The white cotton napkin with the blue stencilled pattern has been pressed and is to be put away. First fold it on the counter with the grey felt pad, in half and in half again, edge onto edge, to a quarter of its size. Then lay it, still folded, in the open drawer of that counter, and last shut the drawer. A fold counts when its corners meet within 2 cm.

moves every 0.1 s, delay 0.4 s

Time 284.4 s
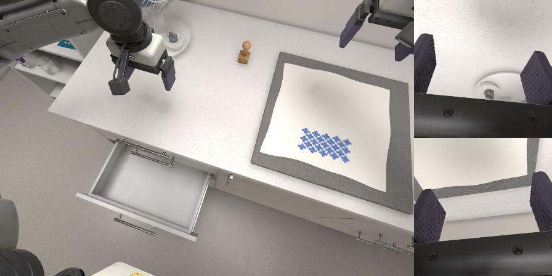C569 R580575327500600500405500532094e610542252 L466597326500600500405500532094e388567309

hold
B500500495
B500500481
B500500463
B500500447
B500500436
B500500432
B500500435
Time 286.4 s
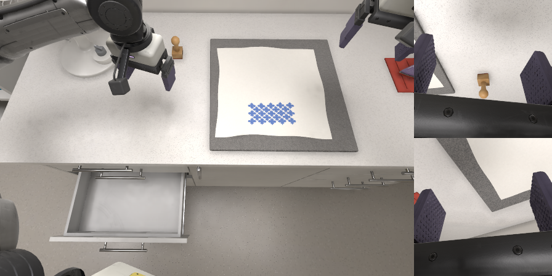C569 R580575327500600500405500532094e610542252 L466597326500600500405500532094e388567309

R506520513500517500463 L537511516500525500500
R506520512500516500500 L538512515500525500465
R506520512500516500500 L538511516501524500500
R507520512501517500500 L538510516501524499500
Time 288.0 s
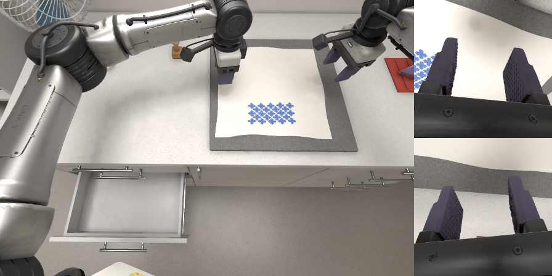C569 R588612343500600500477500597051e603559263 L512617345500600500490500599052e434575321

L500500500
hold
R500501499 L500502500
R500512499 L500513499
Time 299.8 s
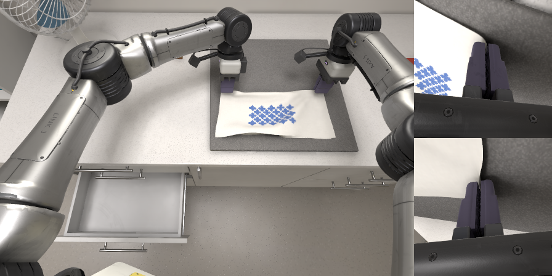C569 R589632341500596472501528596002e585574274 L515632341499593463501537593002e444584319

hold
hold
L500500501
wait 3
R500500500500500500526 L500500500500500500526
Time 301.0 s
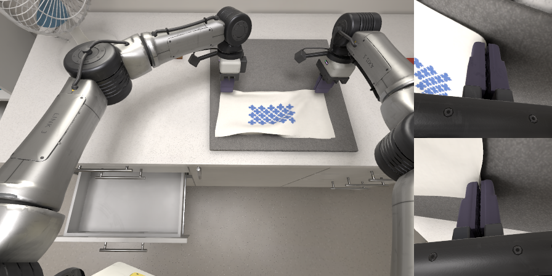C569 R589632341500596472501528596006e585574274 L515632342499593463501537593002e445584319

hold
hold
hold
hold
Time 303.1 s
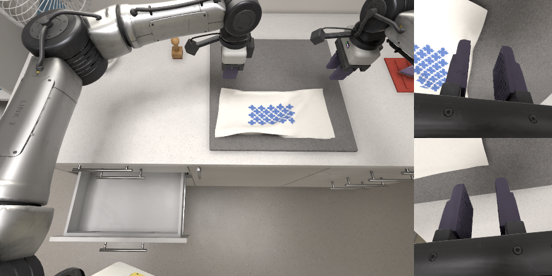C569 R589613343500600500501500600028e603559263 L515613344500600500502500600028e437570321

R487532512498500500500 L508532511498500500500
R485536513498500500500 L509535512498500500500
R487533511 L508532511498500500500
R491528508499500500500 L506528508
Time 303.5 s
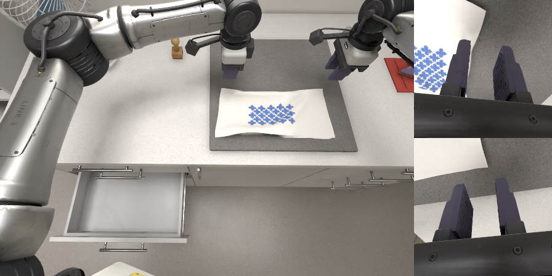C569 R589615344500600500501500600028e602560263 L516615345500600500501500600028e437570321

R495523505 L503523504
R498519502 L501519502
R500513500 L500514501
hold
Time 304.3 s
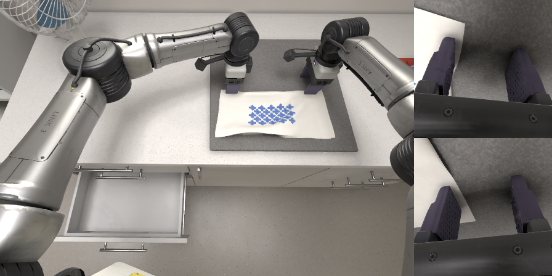C569 R582635349500600497501503600056e590573271 L520636350500600497501503600056e445582319

R500501504499500500460 L500501504499500500460
R500501507499500500460 L500501508499500500460
R500501509498500500462 L500501509498500500463
R500501509497500500500 L500501508497500500500
R500501509496500500500 L500501507496500500500
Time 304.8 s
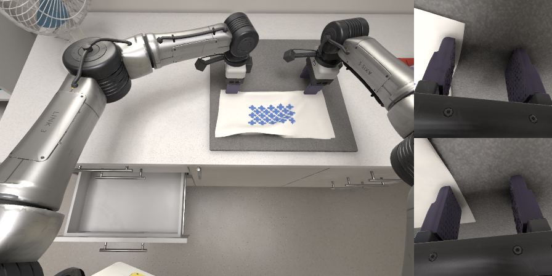C569 R582635350500600497501503600055e590573271 L520636350500600497501503600056e445582319

R499501506497500500500 L500501505497500500500
L500502502498500500500
hold
hold
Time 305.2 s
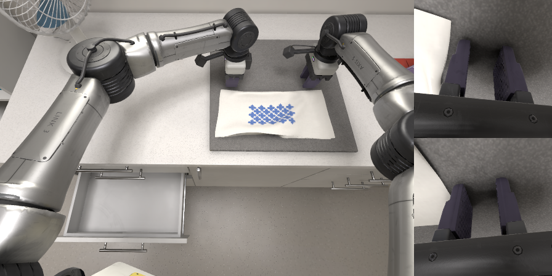C569 R582635354500600494501506600020e578576277 L520636354500600494502506600020e448582318

hold
R499480496500500500514 L500482501500500500539e498487502
R499461491500499500500 L501464501501501500500
R502456486501493500500 L504459501502506499500
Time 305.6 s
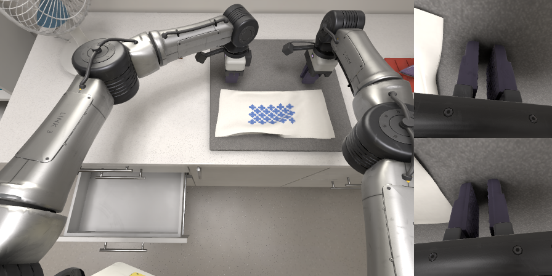C569 R582635355500600492501508600014e573577278 L520636355500600491502509600014e449582318

R501467481501485501500 L507470499502513499500
R499479475502478501500 L506481498502519500500
R499485473503474502500 L507487498503523500500
R499490473503472502500 L508491499503524499500
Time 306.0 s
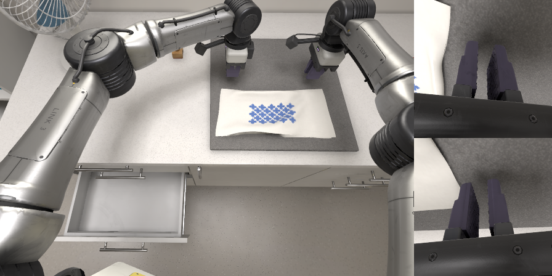C569 R582624352501600492497508600021e585568274 L520624356500600492505508600015e449576319

R498492473503472502500e530487477 L509491498503524499500
R496495473503472501500e526491479 L510493497503524499500
R496498473502472501500e523496480 L513494495502525498500
R494503473501472501500e520499481 L520498490500526498500
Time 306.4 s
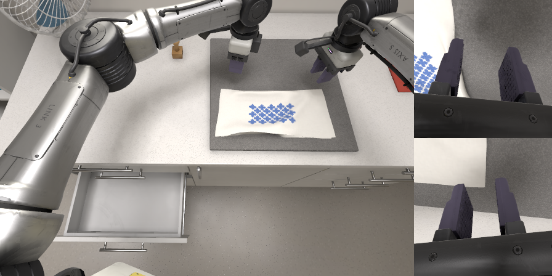C569 R582617341501600496464504593028e601562264 L523618355499600496534504594050e451572319

R492506473500472501500 L525500486498526498500
R491510473500472500500 L529503483497526498500
R490513473500472500500 L529504483496526498500
R488515473500472500500 L529504482496526498500
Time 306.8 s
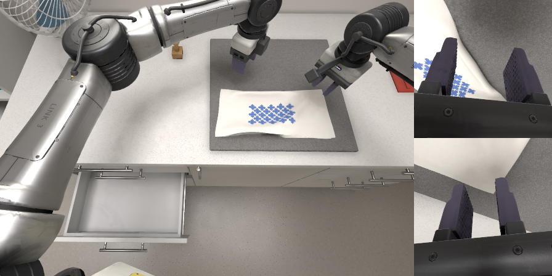C569 R580616332501600500434500575028e609559258 L528616353501600499562500579053e453571319

R488516474499472500500 L529504482497526498500e527501490
R489516475499472500500 L528505483497526498500e528500489
R490516477499473500500 L526506484497525498500e526502488
R493518483500482501500 L518510488497521498500e521506491
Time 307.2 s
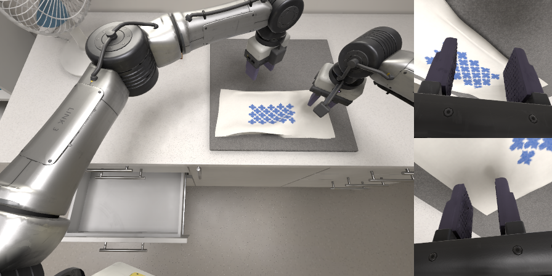C569 R576620321500600501410500543028e615560251 L539617347502600494586501551053e462572317

R496519490500491501500 L510514493497516499500e514508492
R498520496 L503517498497512500500e511509494
R500518500 L501517499498509500500e507508496
R504512501 L500511500499505500500
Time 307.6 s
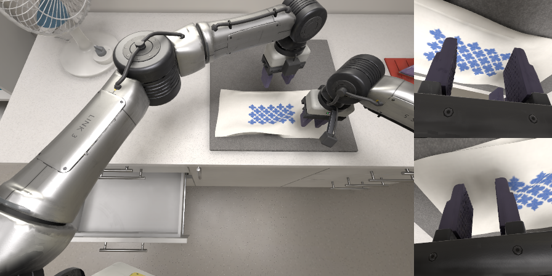C569 R571628310500600500400500504028e619564247 L551620339501599488599500513053e476574311

R507504500 L500504500
R511501500
R511501500
R507500499
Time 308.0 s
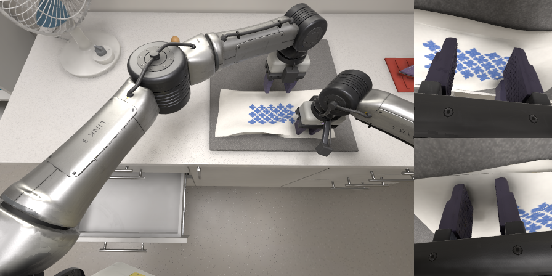C569 R571635309500600500400500501028e619567247 L552626338500599485600500500053e479577309

R503501499
hold
hold
R500489500500500500524 L500504499
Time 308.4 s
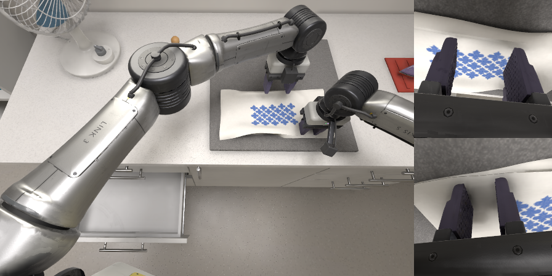C569 R575635309500600500400500502028e621567245 L552626338500599485600500500053e479577309

R498478500 L500508498
R490473501504500499500 L500511497
R479476501507500499500 L500511497
R467481500511500500500 L500512498
R460487500513499500500e493490508 L500511499
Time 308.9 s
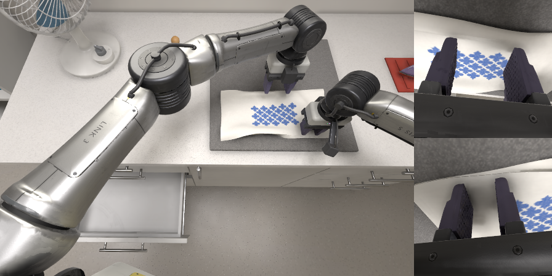C569 R575632309500600500400500502028e621565244 L552627338500599485600500500053e479577309

R456493500514499500500 L500511499500499499500
R458496500513500500500 L499511500
R472498500508500501500 L499507500
hold
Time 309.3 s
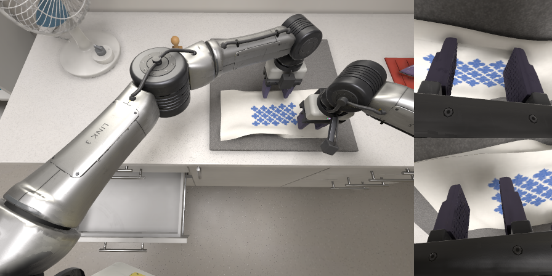C569 R565623309500599512400500502044e620561246 L552631337499599485600500500053e479580309

R500500500
hold
L500502500500500500497
L500502500499500500490
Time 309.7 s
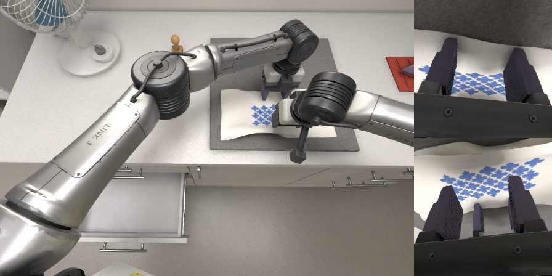C569 R552621310500597526400500501052e616560250 L552634337500599485600500501053e478581309

L500502500499500500490
L500502500500500500490
hold
L499502500500500500490
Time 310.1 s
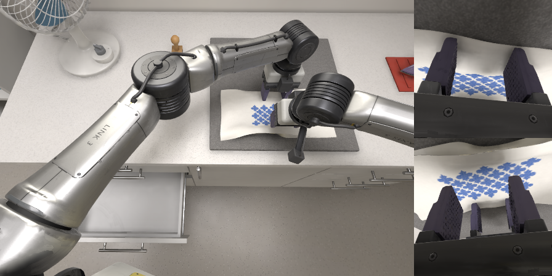C569 R552621310500597526400500501052e616560250 L552634337500599485600500501053e478581309

L499502499500500500490
L500502499500500500490
L500502499499501500490
L500502499499500500490
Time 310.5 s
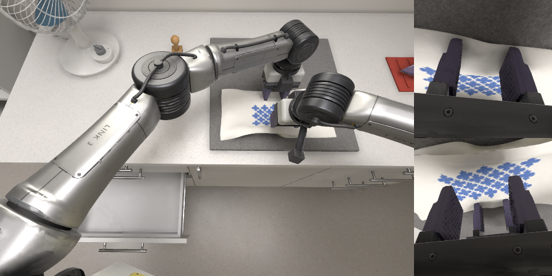C569 R552621310500597526400500501052e616560250 L552634337500599485600500501037e479581309

L500502499500500500490
L500502499500500500491
L500502499500500500492
L500502499499500500495
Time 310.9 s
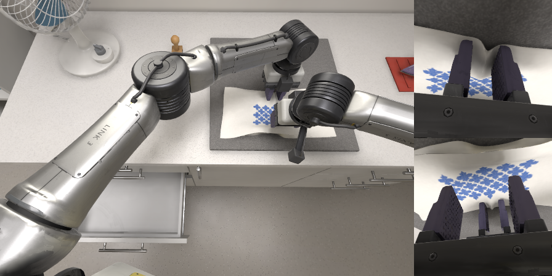C569 R552621310500597526400500501052e616560250 L552634337500599485600500500021e479581309

hold
hold
hold
hold
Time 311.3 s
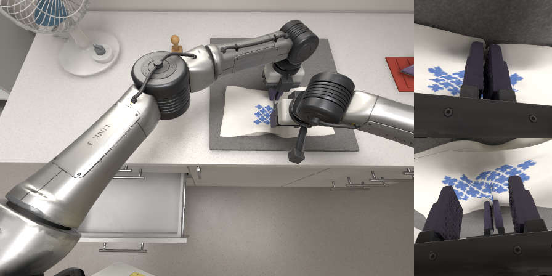C569 R552621310500597526400500501052e616560250 L552634337500599485600500501003e478581309

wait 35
R500513502497503500500
R501525503494505500500
R500527502494504500500
R500520501497502500500
R500516500 L499500500
R500514500 L499498500
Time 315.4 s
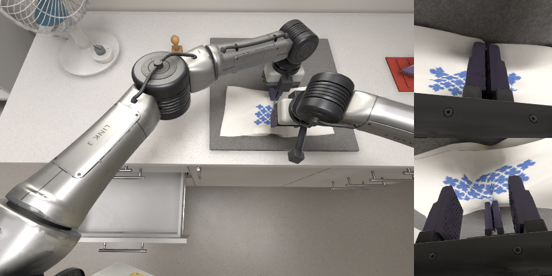C569 R552622310501597525400500502052e616561251 L552634337500599484600500501003e478581309

R500508504 L500497503
R500503508 L500497507
R500502510 L500499509
R500502510 L500500509
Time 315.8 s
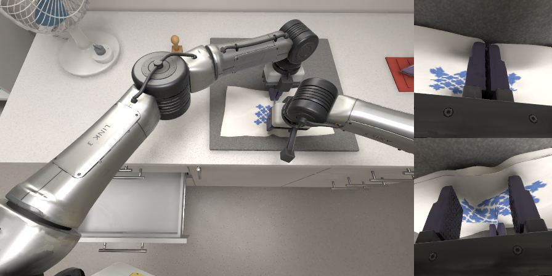C569 R552632311501598519400500506052e614566253 L552633337500599484600500501003e479581309

hold
R500502503 L500500503
hold
hold
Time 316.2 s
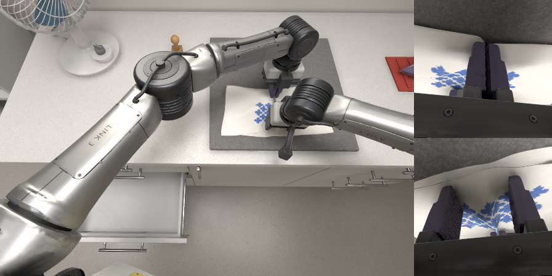C569 R552633313501598519400500506052e612567255 L552633340500599484600500500002e481580307

hold
R500496500
R500490498
R499490492503495500500
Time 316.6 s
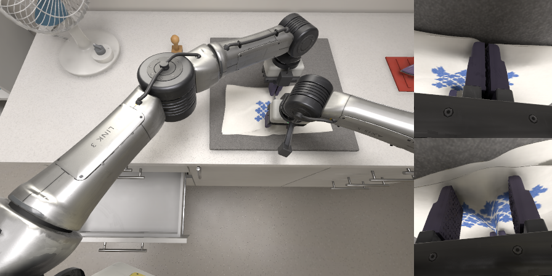C569 R552633315501598519400500506052e612567255 L552633341500599484600500500002e482580307

R499496486504491500500
R500504488503493500500
R500508494
R500509499
R499508500
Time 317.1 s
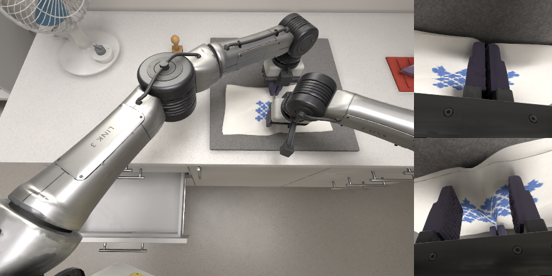C569 R552630313501598520400500504052e613565254 L552632341500599484600500500002e482580307

hold
hold
hold
hold
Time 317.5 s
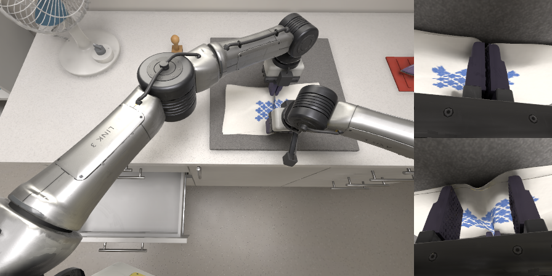C569 R552633310500597523400500498052e615567252 L552633341500599484600500500002e482580307

hold
R500499500
R500495500
R499495501501497500500
R499498503501494500500
R500504502500495500500 L500500500
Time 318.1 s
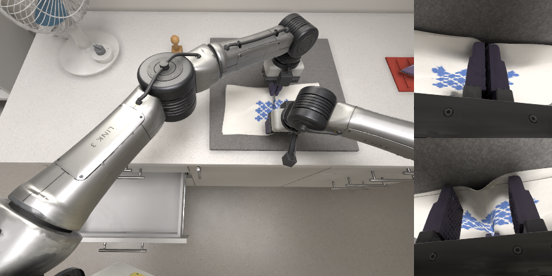C569 R552633310499597523400500498052e615567252 L552633341500599484600500500002e482580307

R500507501
R500506500
hold
hold
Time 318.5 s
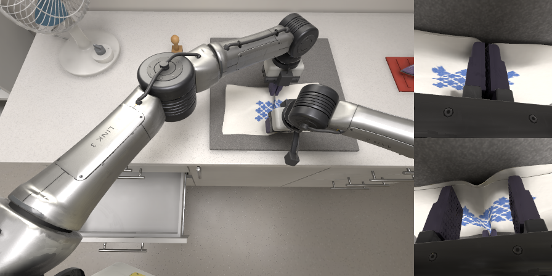C569 R551632311498597524400500493052e615566252 L552633341500599484600500500002e482580307

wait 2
R500503500500500500490
R500503500500500500490
R500503500500500500490
hold
R500503500501500500490
R499503499501500500490
R500503499500500500490
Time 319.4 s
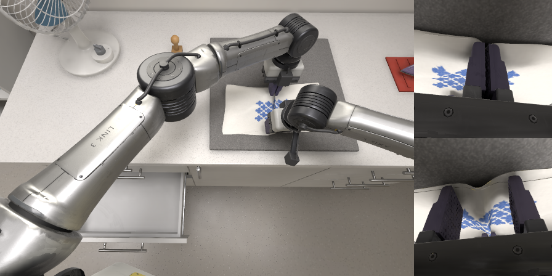C569 R552633311498597523400500492052e615567252 L552633341500599484600500500002e481580307

R500504499500500500490
R500503500500500500490
R500503499500500500490
R500503499500500500490
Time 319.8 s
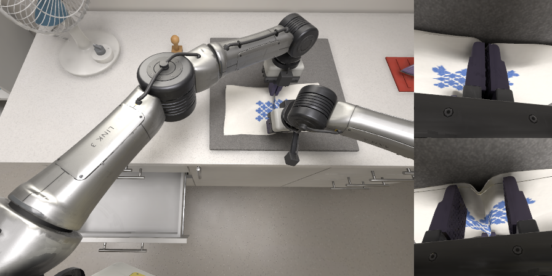C569 R551633311498597524400500492041e615567252 L552633341500599484600500500002e481580307

R500503499500500500490
R500503499500500500490
R500503499500500500490
R500503499500500500492
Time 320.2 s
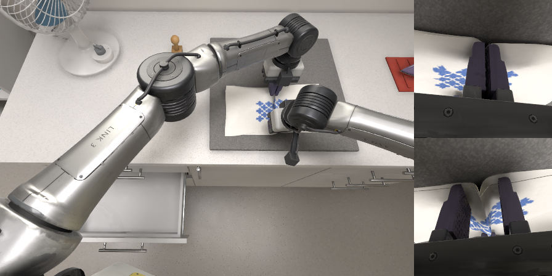C569 R551633311498597523400500492033e615567252 L552633341500599484600500500002e481580307

R500503499500500500493
hold
hold
hold
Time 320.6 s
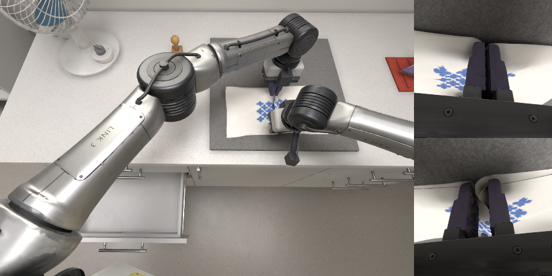C569 R551633311498597524400500491011e615567252 L552633341500599484600500500002e481580307

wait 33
R502491499500503499500e500490500 L502489499500500499500e500501500
R505478498500506497500 L506478498500500497500e498487503
R510466498500506496495 L510469498500500494500e495482505
R514464498500505496500 L513466498501500492500e493484505
R518460497500503495500 L518463496500500488500e492487504
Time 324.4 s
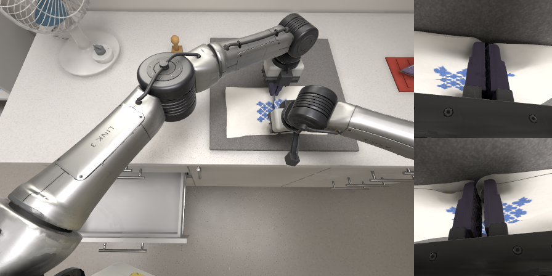C569 R552632311499597523400500493007e615566252 L552631341500599484600500500002e481581307

R521459495500501495500 L522460495500500484500e492486505
R523459495500500494500 L523459495499500483500
R524459495500500494500 L524458495499500483500
R525461495499500493500 L526461495500500482500
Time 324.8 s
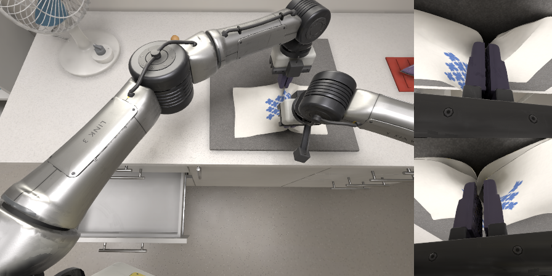C569 R556620310505597524400505499007e616559250 L556620340509598485600491500002e480575309

R527464495499500493500 L528465495500500482500
R529469496500500492500 L529469496500500482500
R529474497500500493500 L529473496500500483500
R520484498500500495500 L519484498500500489500
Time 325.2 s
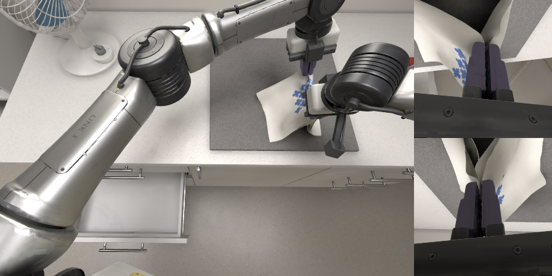C569 R567601307514596523401515500004e620548242 L568601337536592484593464500002e478569310

L508494499
L500500501500500499500
L499500500
hold
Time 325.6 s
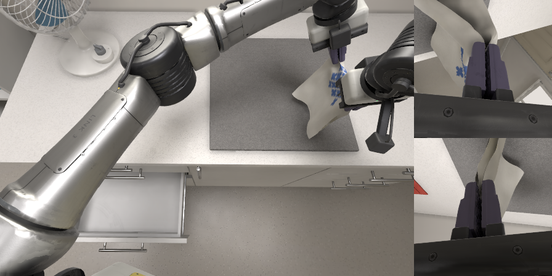C569 R577591306522595523403523499004e623543237 L578591336554583484584446500003e480568309

hold
hold
hold
hold
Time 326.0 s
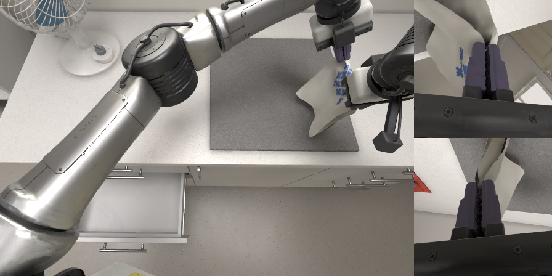C569 R578590306523594523403524499004e623543236 L578590336555582484583444500003e481568309

hold
hold
hold
hold
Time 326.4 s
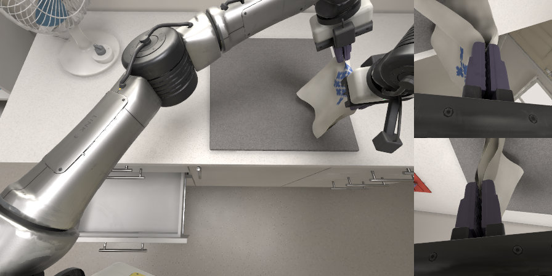C569 R578590306523594523403524499004e623543236 L578590336555582484583444500003e481568309

hold
hold
hold
hold
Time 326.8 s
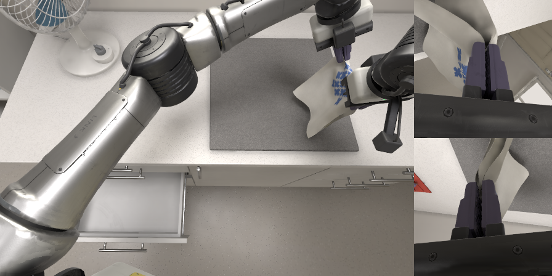C569 R578590306523594523403524499004e623543236 L578590336555582484583444500003e481568309

hold
hold
hold
hold
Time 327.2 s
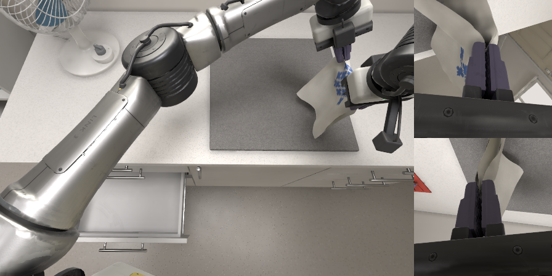C569 R578590306523594523403524499004e623543236 L578590336555582484583444500003e481568309

hold
hold
hold
hold
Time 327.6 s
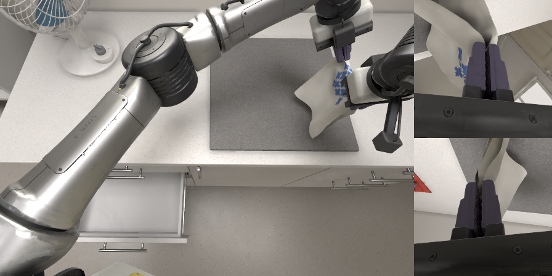C569 R578590306523594523403524499004e623543236 L578590336555582484583444500003e481568309

hold
hold
hold
hold
